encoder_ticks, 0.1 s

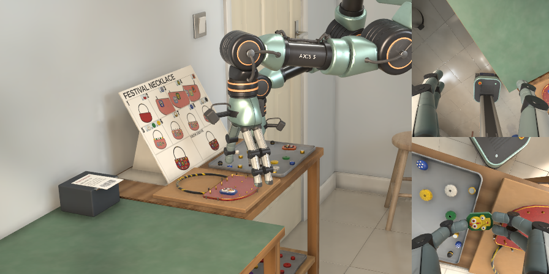R joints -16 24 91 22 -76 -56, 314 -384 43, -2 -3 -100, 54 84 -4, 37, tips 0 -29 130, 12 26 131, -12 26 131. L joints 41 -12 58 -9 -99 96, 614 134 243, 0 0 -100, 0 -100 0, 126, tips 0 75 145, 12 -74 147, -12 -74 147. Torso joints 945. Base. Camera 1195 1283 699, -38 -88 -29, -91 41 -4
1867,2318,3088,2295,1178,1406,37,0,-29,130,12,26,131,-12,26,131,2513,1917,2708,1947,917,3142,126,0,75,145,12,-74,147,-12,-74,147,945,0,0,2048

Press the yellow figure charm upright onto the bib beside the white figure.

1936,2242,3056,2207,1145,1122,23,0,-26,129,12,25,131,-12,25,130,2513,1917,2709,1948,917,3142,126,0,75,145,12,-74,147,-12,-74,147,945,0,0,2048
